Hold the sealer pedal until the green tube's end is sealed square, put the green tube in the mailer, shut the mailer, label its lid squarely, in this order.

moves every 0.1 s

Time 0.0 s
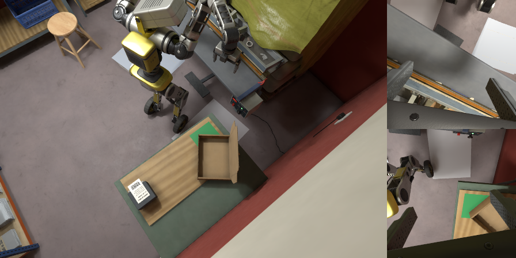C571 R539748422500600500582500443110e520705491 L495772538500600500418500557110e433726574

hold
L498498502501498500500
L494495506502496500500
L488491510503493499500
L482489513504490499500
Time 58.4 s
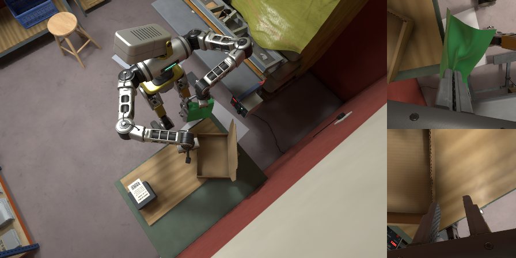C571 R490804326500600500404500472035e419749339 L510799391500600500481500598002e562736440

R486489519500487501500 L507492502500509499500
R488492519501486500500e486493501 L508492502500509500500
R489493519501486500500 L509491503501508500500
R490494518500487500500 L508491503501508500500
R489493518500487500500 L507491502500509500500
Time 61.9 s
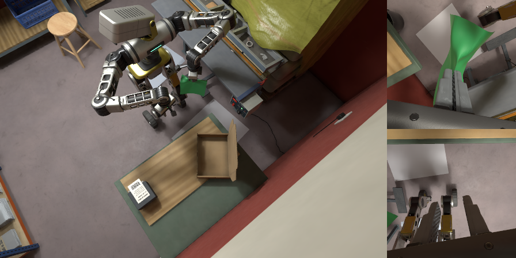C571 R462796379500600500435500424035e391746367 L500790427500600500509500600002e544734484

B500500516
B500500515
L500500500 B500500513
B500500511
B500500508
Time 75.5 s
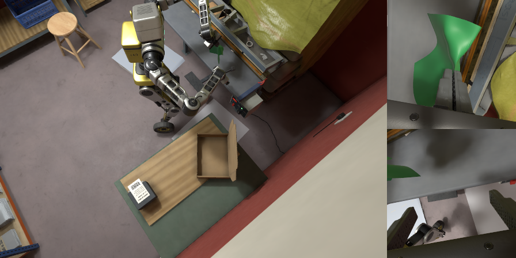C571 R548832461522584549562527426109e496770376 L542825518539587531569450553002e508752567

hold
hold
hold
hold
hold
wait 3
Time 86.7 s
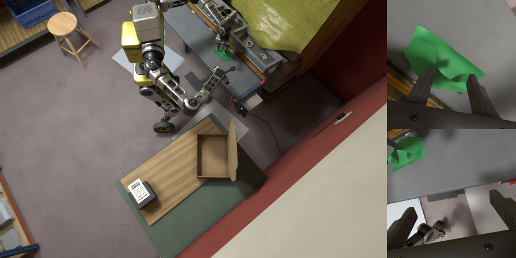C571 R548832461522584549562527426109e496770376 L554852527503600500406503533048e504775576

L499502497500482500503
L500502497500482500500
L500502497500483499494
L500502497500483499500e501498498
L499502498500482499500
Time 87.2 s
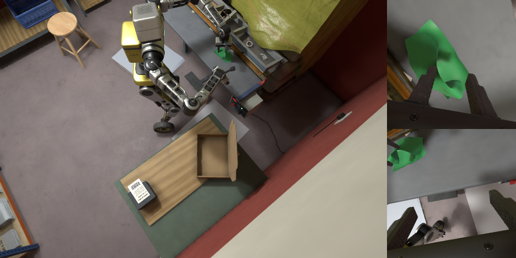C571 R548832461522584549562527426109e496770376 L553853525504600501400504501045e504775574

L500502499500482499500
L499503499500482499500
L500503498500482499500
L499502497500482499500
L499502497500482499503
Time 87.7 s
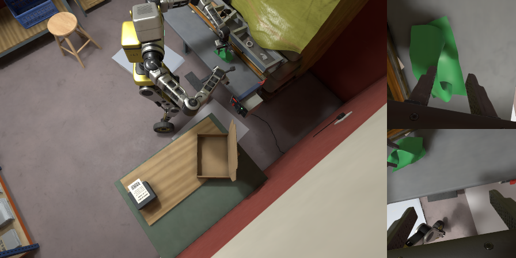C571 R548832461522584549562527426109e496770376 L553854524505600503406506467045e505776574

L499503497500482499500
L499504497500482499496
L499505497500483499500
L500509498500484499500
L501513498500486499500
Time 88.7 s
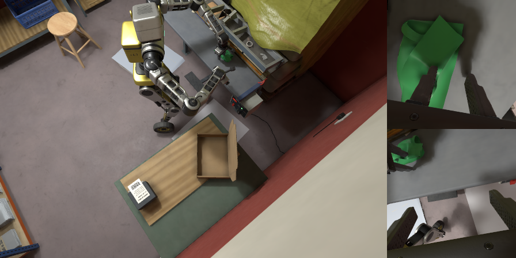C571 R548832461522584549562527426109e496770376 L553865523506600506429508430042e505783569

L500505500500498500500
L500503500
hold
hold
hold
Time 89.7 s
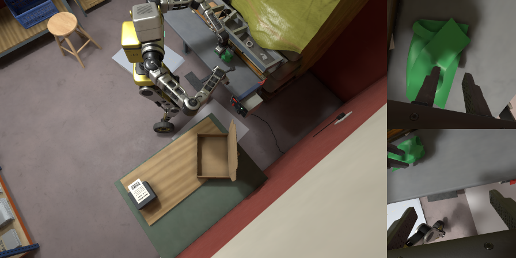C571 R548832461522584549562527426109e496770376 L554860523507600506431509428030e505781570

L503483503
L504484503
L502490502
hold
hold
hold
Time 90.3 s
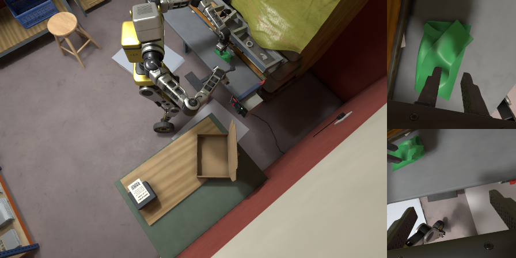C571 R548832461522584549562527426109e496770376 L555855524506600506431509429030e505778572

L500503501501500499503
L500506502501501499497
L500509503501502499500
L500510505501503499500
L499511505501503499500
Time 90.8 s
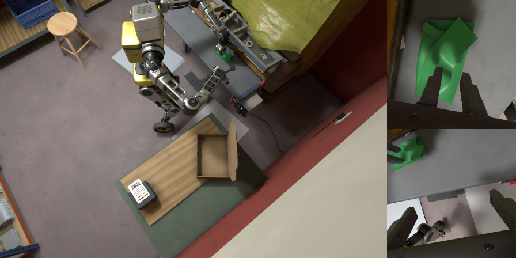C571 R548832461522584549562527426109e496770376 L555859526508599507428511431027e505779572

L499512505501502499500
L499512504501502499500
L499511504501502499503
L500511503
L501511502500500499496
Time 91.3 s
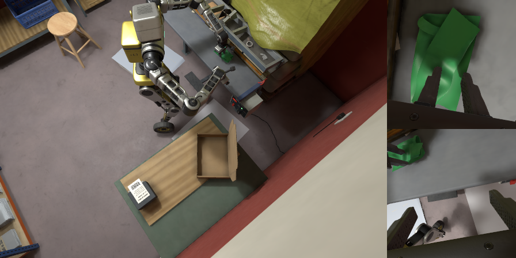C571 R548832461522584549562527426109e496770376 L554865528510599509427513433026e504782572

L501509501
L500506500500500500500
L500503499
hold
L500501500
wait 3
L500503500
L500504500
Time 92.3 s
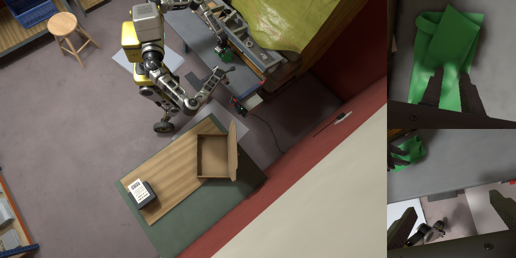C571 R548832461522584549562527426109e496770376 L555867528510599509427513433025e504783571

hold
hold
L500503500
L499502500500500501509
L498502499499500502500
L497502497499500502508
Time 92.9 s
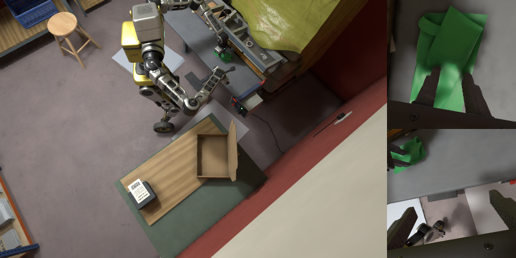C571 R548832461522584549562527426109e496770376 L554867528508599507426511433041e504783571

L497502497499500502500
L497502497499500502509
L497502498499500501500
L497502498499500501509
L496502498499500501500
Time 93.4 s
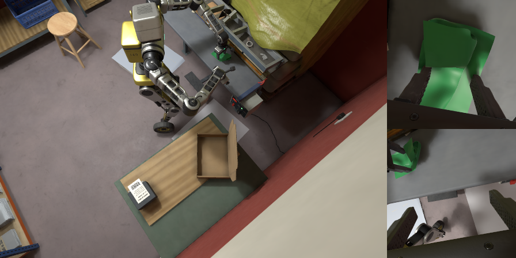C571 R548832461522584549562527426109e496770376 L553867526505600505426507433059e504784571

L496502498499501501508
L497502498
L497502498500500501509
L497502497
L497502497500500501509
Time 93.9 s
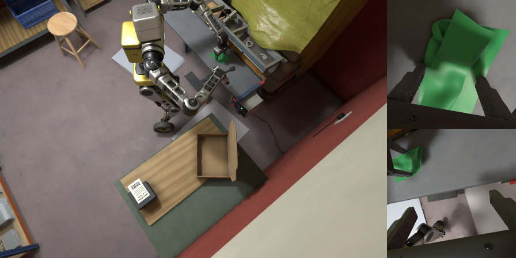C571 R548832461522584549562527426109e496770376 L551867525504600504426505433084e504784571

L497501498
L497501498500500500508
L497502498
L497502498500500500509
L497502498
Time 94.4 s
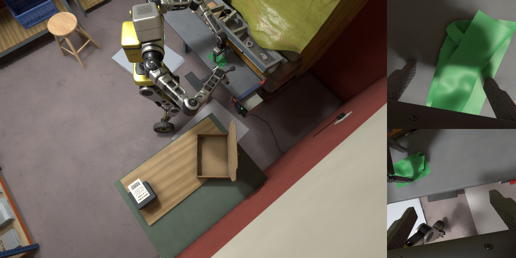C571 R548832461522584549562527426109e496770376 L550867524503600503426504433101e504784571

L497501498500500500508
L497501498
L498502499500500500500
hold
hold
hold
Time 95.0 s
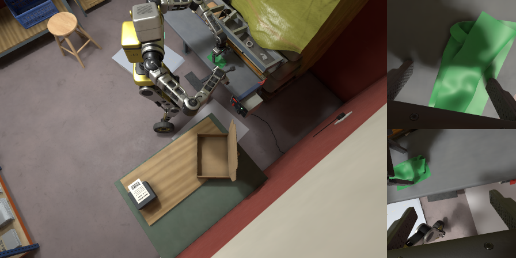C571 R548832461522584549562527426109e496770376 L549867523502600502426503433109e503784572

R499501503 L501496500501499500500
R498502506500500499497 L501491500501498500495
R496503510500500498507 L502483500500496499500
R495503513499500497505 L502478501500494499495
R494504515498500497500 L501475501500491500500
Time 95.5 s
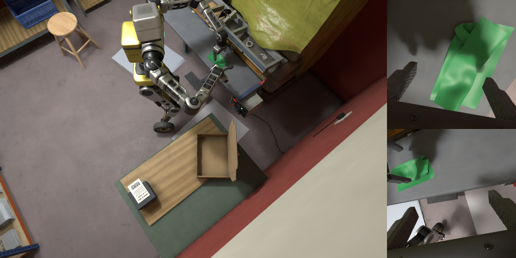C571 R547833466525584548563524426102e497771378 L549860523503600503431504428099e504781573

R493505516498499497504 L501475501500488500496
R493506516499499496500 L501481502500485500500
R492506517499500496496 L501488502500484500497
R492506517498500497500 L500493502499483500500
R492506518498500497497 L500495501499483500497
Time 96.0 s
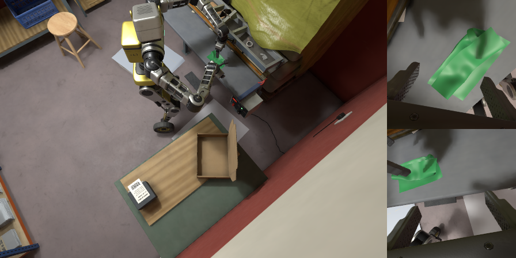C571 R543836474530584546564518426093e501773383 L550852524502600502455503411089e503778575

R493507518499500496500 L501495501499483500500
R493507517499500496496 L501495500499483501497
R493506517499499497500 L501496501499483501500
R494506518499499497496 L501496500500483500497
R494507517498500498500 L501496500500483500500
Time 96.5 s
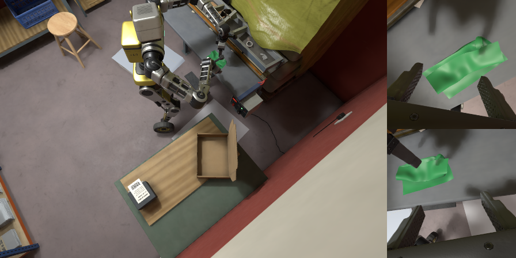C571 R539840484534583544566512426085e505778390 L550849524501600502485502401083e503777576

R495508516498500498496 L501496500499483500497
R496508516499499498500 L501496501499483500500
R496509516499499498496 L501497501500483500500
R497509516499500498500 L500498500500483500500
R497510517499500498496 L499499499499483500496
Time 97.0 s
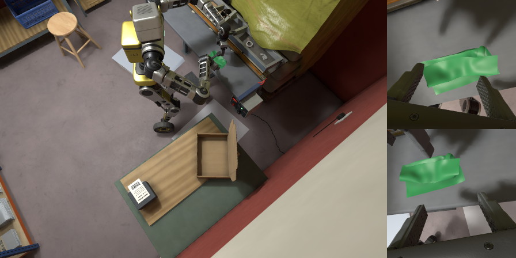C571 R537845493537583542567508426073e509783399 L550848524500600501517501401076e503777576

R496510518499499498500 L498501499499484500500
R496510517499499498495 L498502499500484500500
R496510517499500498500 L498503499500483500500
R495509518499500498496 L498503499500483500496
R495509517498500498500 L498502499500483500500
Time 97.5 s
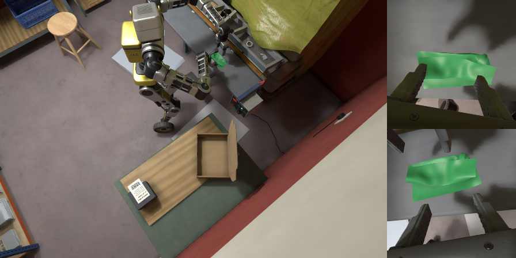C571 R535850502540582541568504426064e511788408 L549849524500600501547500412072e503779576

R495509515498499498500 L498502499500483500500e500498500
R496507513499499498500 L498502499500485500500
R497506512500500498496 L498501499500488500500
R498505509500500499500 L498501499500491500500
R499503506 L499501500500494500503
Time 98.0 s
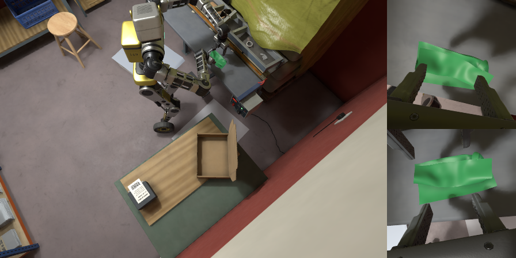C571 R533853509542582540568501427060e512791416 L548850523500600501566500425074e503778576

hold
L500500500500499500495
R499500500
hold
hold
hold
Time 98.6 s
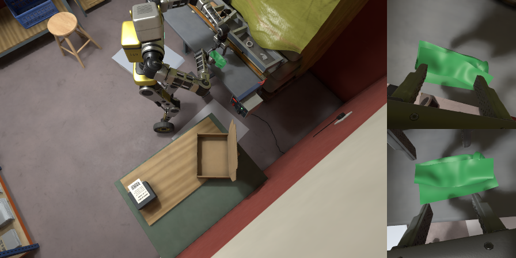C571 R533854509542582540568501427060e512792417 L548850523500600501567500426070e502779576

R502502501500500500503 L500502499499501501500
R503504502500500499496 L499505498498501502500
R503506504 L499509497497501504500
R504507504 L499511496495501505500
R505508505500501499500 L499512495495501505500
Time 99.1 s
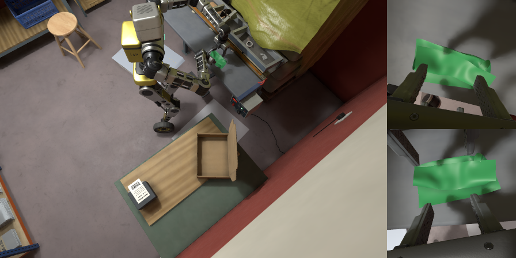C571 R535856510542581540568500427056e511793418 L548853522495600496566500425070e503781575

R505508505500501499496 L498512495495502505500
R505508505 L498512496496502504500
R507508504501500499500 L499512497497501503500
R506509504 L499512497498500503500
R505510504 L499512499
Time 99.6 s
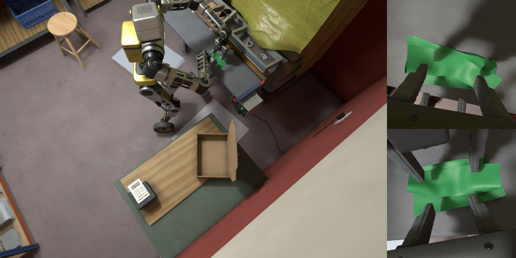C571 R538860513544580540568500426052e511795421 L547859520487599490564500423070e503785572

R504511504 L500512500
R503510503500500500503 L500512500
R502508502 L501509500
R501505502 L501506500
L500503500
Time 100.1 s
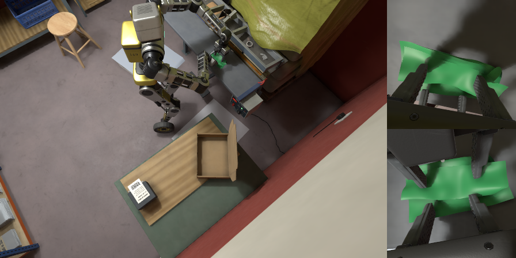C571 R539865514544580540568500426052e510797424 L547865520487599489564500424070e503788571

R500501500500500499503
R500501499500501499496
R500500500 L500500500499500500500
hold
hold
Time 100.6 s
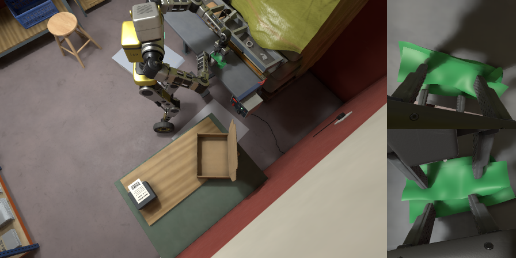C571 R539865514545580540567499426050e510798424 L547865520487599489564500424070e502788571

hold
R500502499
R500504500
R500506500
R500506500
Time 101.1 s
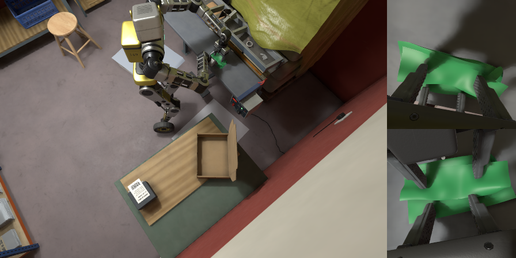C571 R539866515545580540567500426050e509798425 L547865520487599489564500424070e502788571

R500507499
R500506499499500501500
hold
R500505499
hold
R500504499
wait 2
L500502500
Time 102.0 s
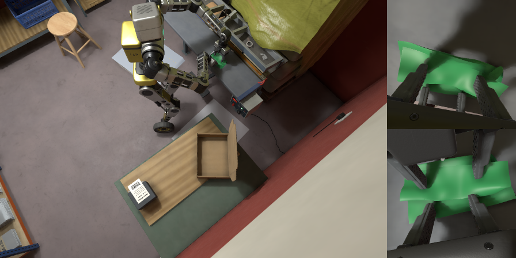C571 R539866515545580540567500426050e509798425 L547865520487599489564500424070e502788571

L499505499
L498507499
L499507499
L500505500
L500503500
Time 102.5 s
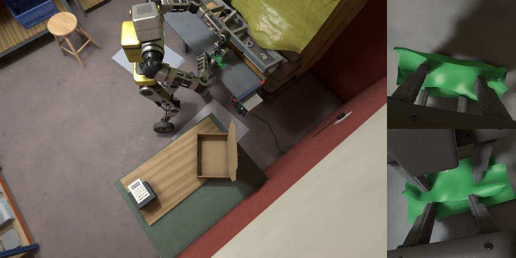C571 R539866515545580540567500426050e509798425 L547867520487599489564500424070e502789570

L502503501501500500500
L504503503503500498500
L507503506504500496500
L507502507504500495500
R500505499 L507502507504500496500
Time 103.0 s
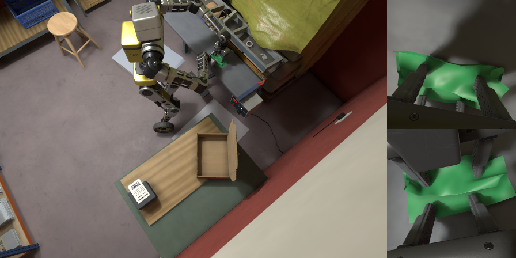C571 R539866515545580540567500426050e509798425 L549867521491599492564500423070e503788570

L507501507504500496500
L508501507504500495500
R500504499 L508501507504500495500
L507501506504500496500
L507500506504500496500
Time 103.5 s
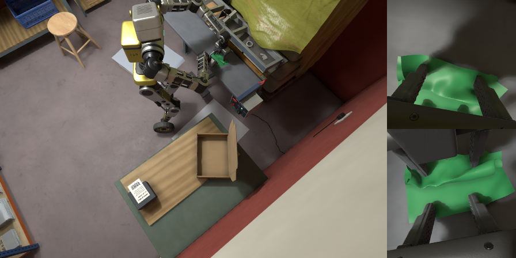C571 R539866515545580540567500426050e509798425 L552868524499600500564500423070e503787570

L507500506504500495500
L507500506504500495500
L507500505504500496500
L508501505504500496500
L508501506504499495500
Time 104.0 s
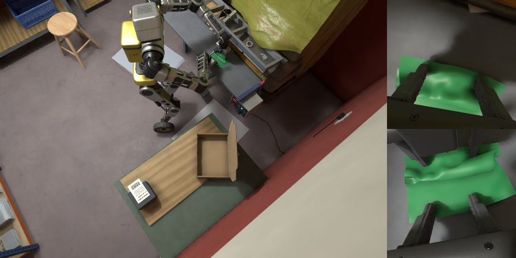C571 R539866515545580540567500426050e509798425 L556867527507599507564500423070e504786570

L507501506504500495500
L507501506504500496500
L507500505504500496500
L507500506504500496500
L507499505504500496500
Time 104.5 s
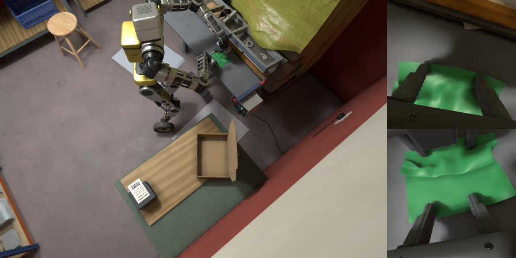C571 R539866515545580540567500426050e509798425 L560867530516598514564500423070e504786569

L505499504503500496500
L503500502
hold
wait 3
L500502500
L500503500
